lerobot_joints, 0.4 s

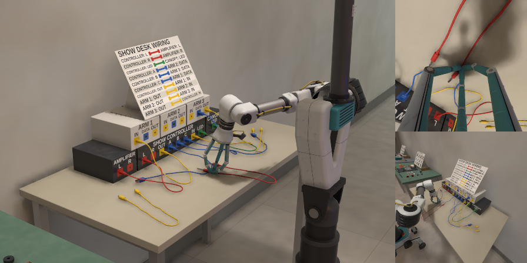R joints 65 56 -81 122 58 -79 -42, 554 -212 12, 24 4 -97, -32 95 -3, 1, tips 0 -7 199, 5 5 198, -4 5 198. Torso joints 351. Base. Camera -568 1484 940, 54 -76 -35, -81 -58 1
{"j1.pos": 65.1, "j2.pos": 56.2, "j3.pos": -81.0, "j4.pos": 122.2, "j5.pos": 58.2, "j6.pos": -78.6, "j7.pos": -41.7, "grip.pos": 0, "thumb_x.pos": 0.0, "thumb_y.pos": -6.6, "thumb_z.pos": 199.2, "index_x.pos": 5.0, "index_y.pos": 5.0, "index_z.pos": 198.4, "middle_x.pos": -4.3, "middle_y.pos": 5.1, "middle_z.pos": 198.3, "t1.pos": 351.4, "forward.pos": 0.0, "left.pos": 0.0, "turn_left.pos": 0.0}

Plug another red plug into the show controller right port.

{"j1.pos": 65.6, "j2.pos": 55.7, "j3.pos": -80.9, "j4.pos": 121.5, "j5.pos": 59.5, "j6.pos": -79.4, "j7.pos": -42.0, "grip.pos": 5, "thumb_x.pos": 0.0, "thumb_y.pos": 10.6, "thumb_z.pos": 191.7, "index_x.pos": -0.9, "index_y.pos": -7.4, "index_z.pos": 197.1, "middle_x.pos": 3.7, "middle_y.pos": -13.2, "middle_z.pos": 192.4, "t1.pos": 351.2, "forward.pos": 0.0, "left.pos": 0.1, "turn_left.pos": 0.0}
